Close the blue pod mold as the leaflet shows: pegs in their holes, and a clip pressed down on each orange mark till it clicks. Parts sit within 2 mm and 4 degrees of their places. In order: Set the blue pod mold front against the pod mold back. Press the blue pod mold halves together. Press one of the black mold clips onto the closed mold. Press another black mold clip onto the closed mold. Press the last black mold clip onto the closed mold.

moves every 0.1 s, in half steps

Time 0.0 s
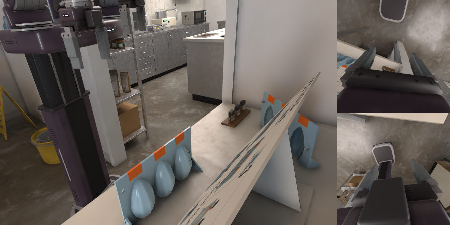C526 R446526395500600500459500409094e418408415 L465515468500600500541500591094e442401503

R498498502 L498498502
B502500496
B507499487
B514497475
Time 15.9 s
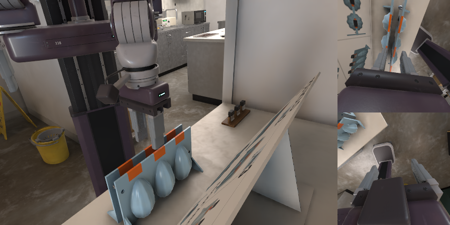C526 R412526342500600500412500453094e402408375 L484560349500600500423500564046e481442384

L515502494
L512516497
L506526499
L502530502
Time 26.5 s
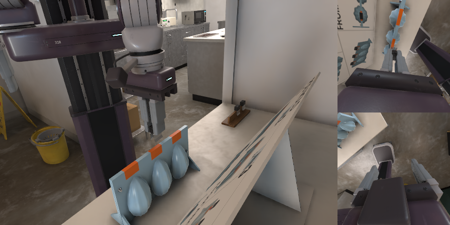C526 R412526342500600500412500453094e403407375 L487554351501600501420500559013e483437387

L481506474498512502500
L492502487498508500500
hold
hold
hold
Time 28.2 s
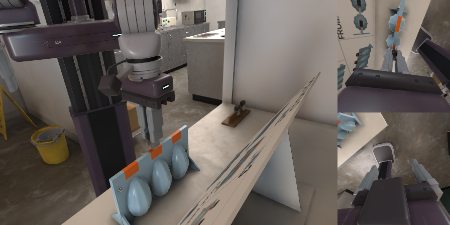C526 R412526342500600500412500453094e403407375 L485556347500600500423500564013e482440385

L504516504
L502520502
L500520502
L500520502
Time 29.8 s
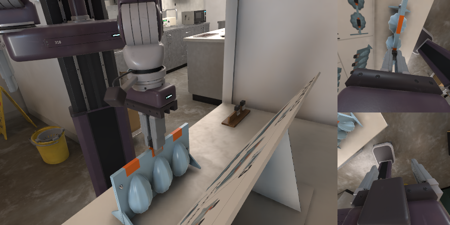C526 R412526342500600500412500453094e403407375 L486561348500600500423500564013e483444384

L500504502500500500515
hold
hold
hold
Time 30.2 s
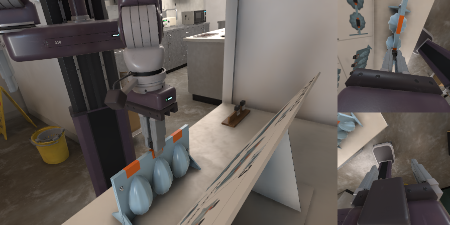C526 R412526342500600500412500453094e403407375 L486562348500600500423500564013e483445384

hold
hold
hold
L500494502
L502488504
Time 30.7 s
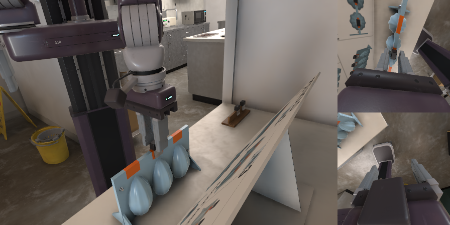C526 R412526342500600500412500453094e403407375 L486561348500600500423500564028e483444384

L507484511500500500505
L515484522
L524488537
L536492552500500500507
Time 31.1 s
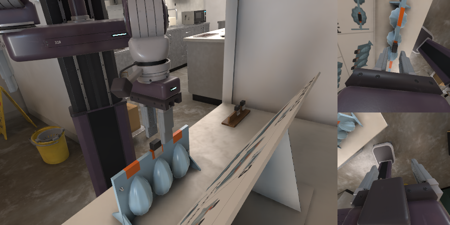C526 R412526342500600500412500453094e403407375 L489558352500600500423500564033e485440386

L552502570
L566512585500500500506
L573514590
L573516594502500500507
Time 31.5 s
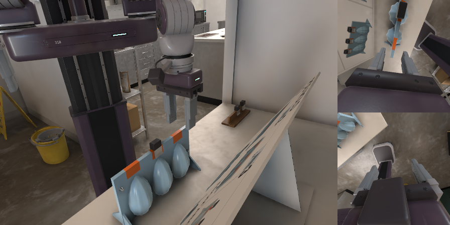C526 R412526342500600500412500453094e403407375 L503560368499600499423500564046e496437392

L571522596
L571528596500500498507
L571530596
L575528596502500498507
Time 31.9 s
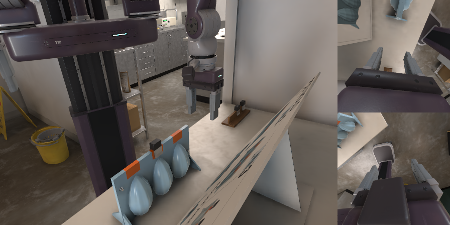C526 R412526342500600500412500453094e403407375 L519566389500600499423500564060e511440401

Re500500502 L577524594e568524569
Re500502500 L577522594500500500507e562526581
L579520592e560524582
Re500502500 L579520592500500500506e560524582
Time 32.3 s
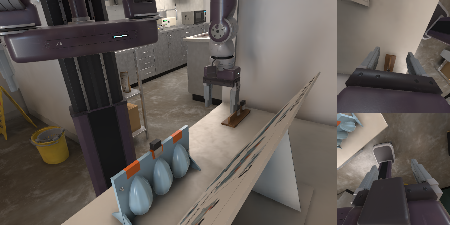C526 R412526342500600500412500453094e402408375 L536571409500600500423500564074e527445416

Re500500496 L575522590e555526578
L572522584500500498504e551526573
Re500502498 L559526572e539530562
L545526557
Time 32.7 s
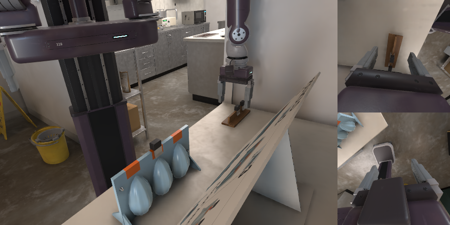C526 R412526342500600500412500453094e402408375 L551577426499600499423500564084e537451431

L531526541
L517526528
L508522513
L502518504500500500504
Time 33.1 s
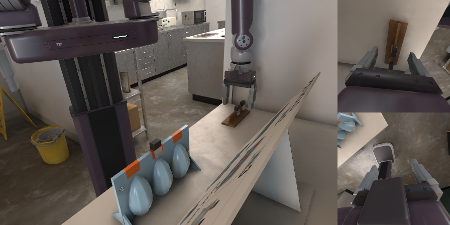C526 R412526342500600500412500453094e402408375 L555582433500600500423500563084e541457436

L500512500
L498506500500500498497
L498502500
hold
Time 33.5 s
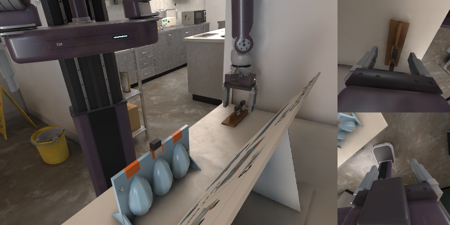C526 R412526342500600500412500453094e403408375 L556585432500600500423500563085e542459436

L498498502
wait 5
L496498500
hold
L496498500
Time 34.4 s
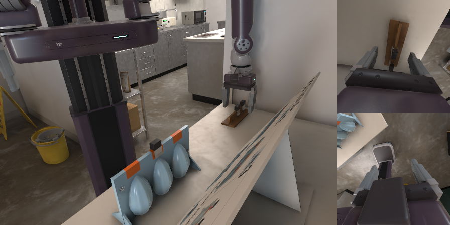C526 R412526342500600500412500453094e403408375 L555585432500600500423501564085e542459436

hold
hold
L496496500500500500460
L492496499500500500460
L494498499500498500460
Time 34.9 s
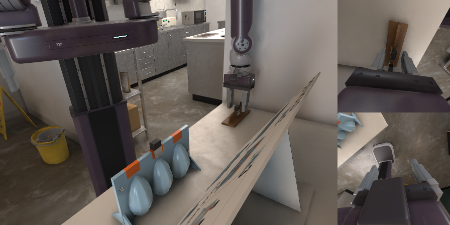C526 R412526342500600500412500453094e403408375 L555585432500600500423500563045e541459436

L496498500500498500460
L498498502500500500466
hold
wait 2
L498492500
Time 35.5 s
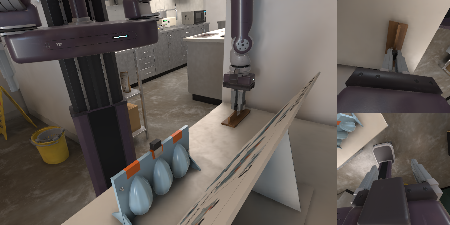C526 R412526342500600500412500453094e403408375 L555585432500600500422500563013e541459436

L498484500
L498474500
L496464498
L489456493
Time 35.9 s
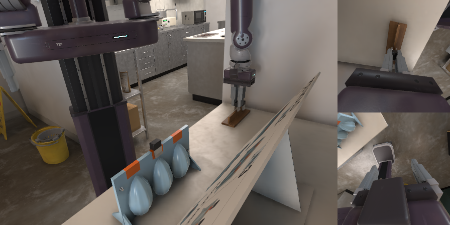C526 R412526342500600500412500453094e403408375 L555580432500600500422501563013e540454436

L478454486
L461458474
L443462462
Re500500498 L428468448e450468453
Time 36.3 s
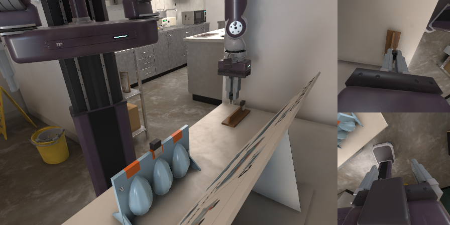C526 R412526342500600500412500453094e403408375 L547571426501600500422501563013e534445431

Re500500496 L416474437e434474447
Re500500496 L412474432e422478449
L412474432e420478449
L409474428500498502500e419478447
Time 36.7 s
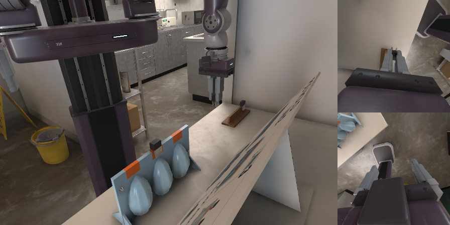C526 R412526342500600500412500453094e403407374 L531566414501600500422501563013e519439419

Re498504502 L407474426e419480447
L407474422500498502500e414480452
L408474420500494502500e413482458
L412478416500490502500e419490461
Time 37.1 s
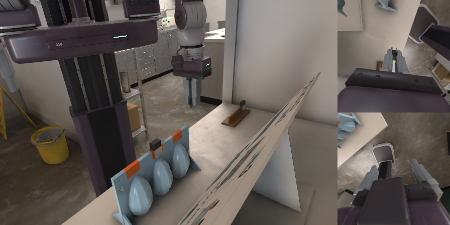C526 R412526342500600500412500453094e403407375 L511561397501600500421500562013e501434408

L414486413498486502500
L417486411498480502500
L419484411498476502500
L421482412498474502500
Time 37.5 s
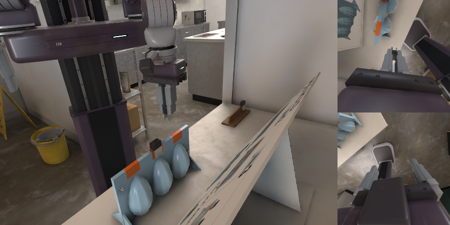C526 R412526342500600500412500453094e403407375 L493557378501600501414500551013e486434400

L426482414498474502500
L433486411498484502500
L443490406
L457496404498510502500
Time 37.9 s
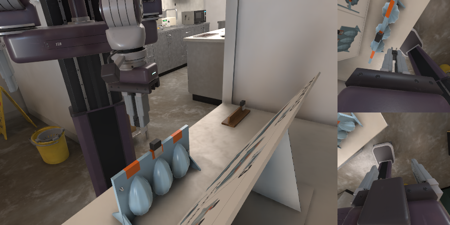C526 R412526342500600500412500453094e403407375 L476554356501600501408500538013e476437393

L471502405498522502500
L490506417498530500500
L502506433498534500500
L507504453498530500500
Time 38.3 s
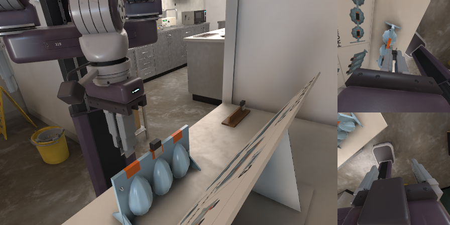C526 R412526341500600500412500453094e403407375 L473555340500600501416500554013e474446385

L505502471498520500500
L503500488498510500500
hold
hold
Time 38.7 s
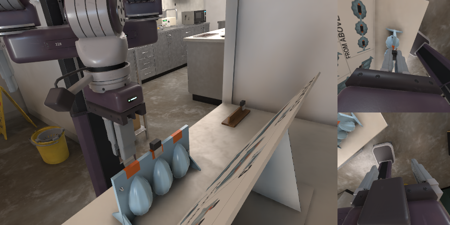C526 R412526342500600500412500453094e403407375 L473555334500600500423500564013e474449384

hold
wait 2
L504500504
hold
hold
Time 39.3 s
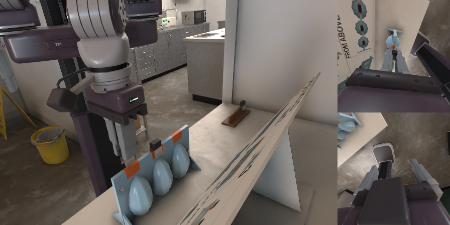C526 R412526342500600500412500453094e403407375 L474555334500600500423500564013e475449384

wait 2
L502500502
L504504504
L506510503
L504516504
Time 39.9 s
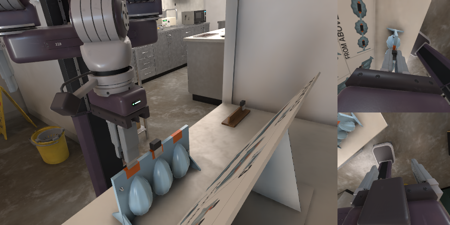C526 R412526342500600500412500453094e403407375 L475557334500600500423500564013e475450383

L500518504
L498520504
L500518504
L502512504
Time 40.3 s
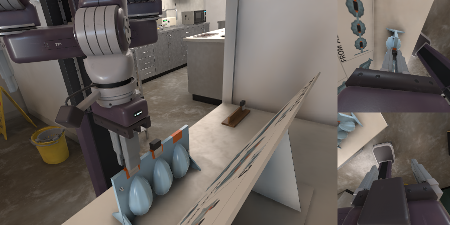C526 R412526342500600500412500453094e403407375 L475561334500600500423500564013e475454382

L500506504
L500502504
hold
L502494502
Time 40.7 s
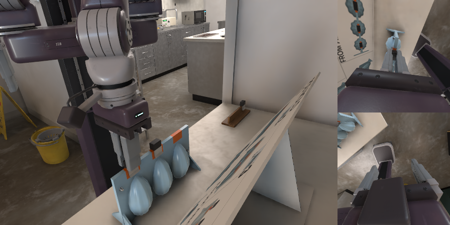C526 R412526342500600500412500453094e403407375 L475562334500600499423500564013e475454382

L502486502
L502486502
L500490504
hold
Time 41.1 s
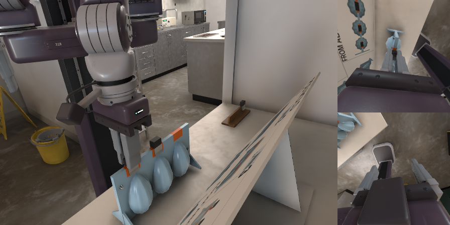C526 R412526342500600500412500453094e403407375 L475561334500600500423500564013e475453382

hold
hold
L502500504
L502502504500498500515
L500500504
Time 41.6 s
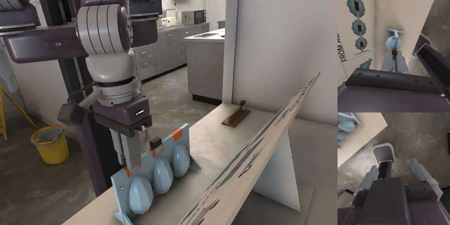C526 R412526342500600500412500453094e403407375 L475561334500600500423500564013e476453382

L500498504
hold
hold
L500494502
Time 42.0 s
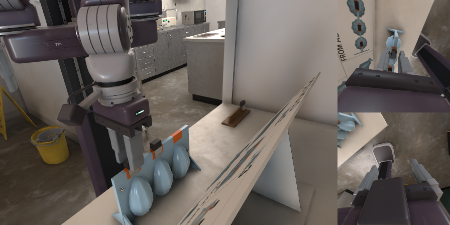C526 R412526342500600500412500453094e403407375 L475561334500600500423500563028e476453382

L502486504
L507482511500502500505
L517480524500502500506
L529480541
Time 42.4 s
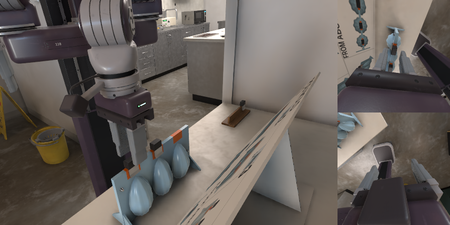C526 R412526342500600500412500453094e403407375 L476558335500600500423500564034e477449384

L541482556500500500506
L555488572500502500500
L564496585502504500506
L569502595
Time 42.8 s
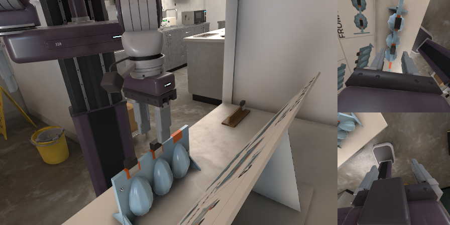C526 R412526342500600500412500453094e403407375 L486556348500600499424500565046e484441391

L573506596502500500505
L574508600
L574512602502500498505
L576520600502498498500
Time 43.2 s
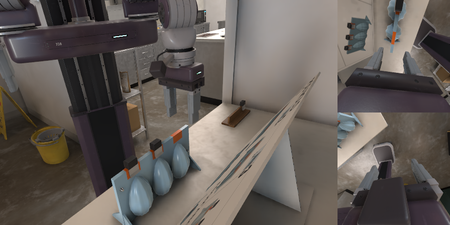C526 R412526342500600500412500453094e403407375 L504558371499600500424500565056e495437399

L578526598502496500504
L578530598
L578528600500498498505
L576526600500496498500
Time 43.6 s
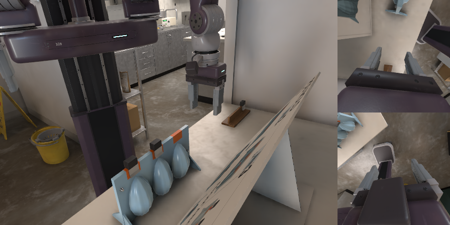C526 R412526342500600500412500453094e403407375 L521564392499600499423500564065e510439408

L574524600502496498505
L575522596
L577522594502500498505
L577526594
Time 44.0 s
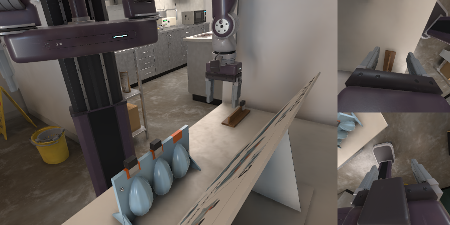C526 R412526342500600500412500453094e403407375 L538569413499600499422500563075e525444421

L575530596502500498506
L573530594502502498500
L573528588502502498503
L563528575
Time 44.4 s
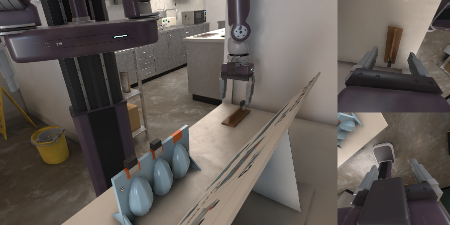C526 R412526342500600500412500453094e403407374 L554576432499600499423500563084e537451437

L549528561
L535526542502502498500
L523524528
L512520513
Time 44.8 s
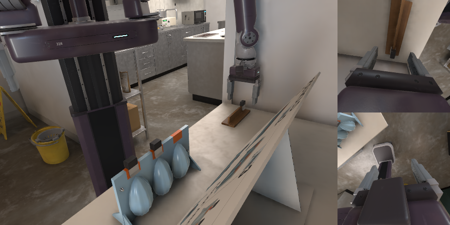C526 R412526342500600500412500453094e403407374 L562582441499600500423500564084e542458444

L502516504500500500504
L500510502
L498506502
L498502500500500498497
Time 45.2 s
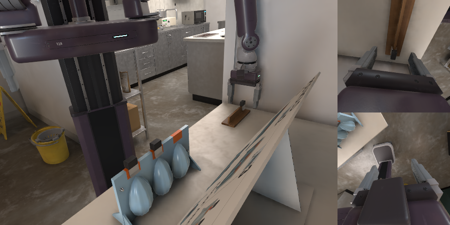C526 R412526342500600500412500453094e403407374 L563585442499600500423499564088e543461445

hold
hold
hold
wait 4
L496496500
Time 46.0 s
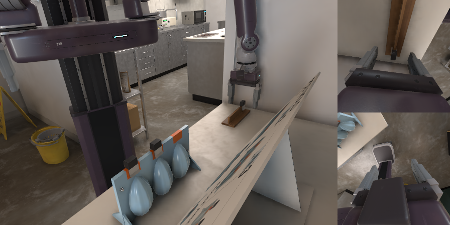C526 R412526342500600500412500453094e403407374 L563585442500600500423500564085e543461445

L494496501
hold
hold
hold
L498498500500500500460
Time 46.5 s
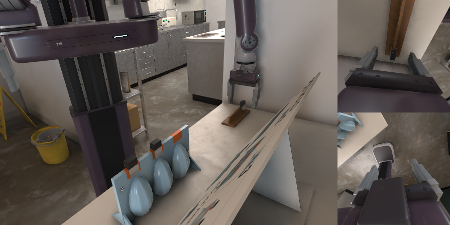C526 R412526342500600500412500453094e403407374 L563585442500600500423500564085e543461445

L500498500500498500460
L500498500500498500460
L498498500500500500460
L498498500500500500460
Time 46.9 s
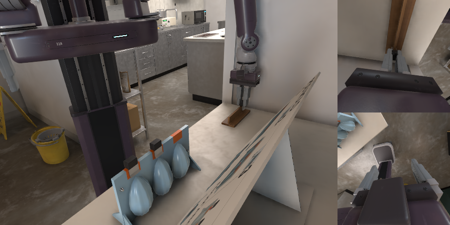C526 R412526342500600500412500453094e403407374 L563585442500600500423500563013e543461444

hold
hold
L498496500
L498492502
L498486502
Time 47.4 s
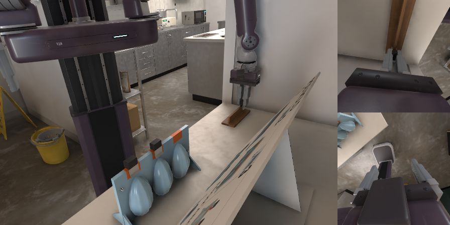C526 R412526342500600500412500453094e403407374 L563584442500600500423500563013e543460444

L498478500
L498468498
L493456491
L484448482
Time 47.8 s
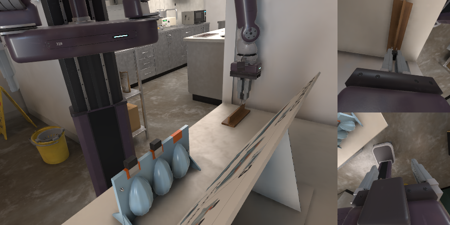C526 R412526342500600500412500453094e403407374 L562576440500600500423500563013e541454444

L470450469
L459454456
L445456442
L433458429
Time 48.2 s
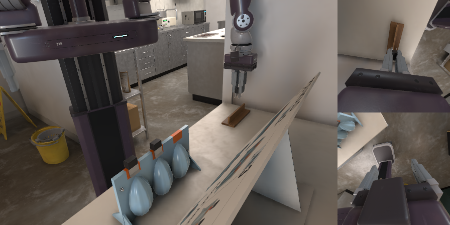C526 R412526342500600500412500453094e403407374 L553566429500600500422500563013e534443437

L430462419
L427464412
L425466410
L425466410
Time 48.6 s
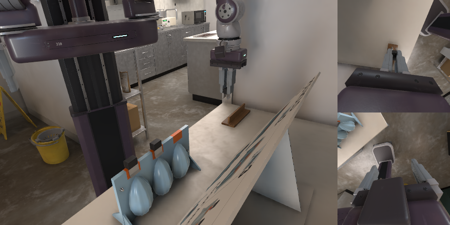C526 R412526342500600500412500453094e403407374 L537559410501600501423500563013e522435423

L426468416
L428472420
L430474415
L429478409
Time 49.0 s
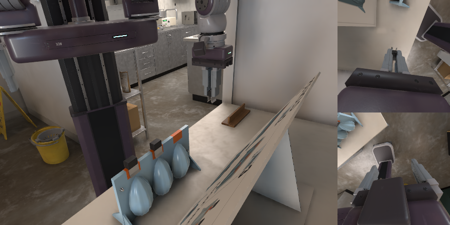C526 R412526342500600500412500453094e403407375 L522553392501600501423500563013e509430412

L427484408
L425492410
L426502414498502502500
L430508417
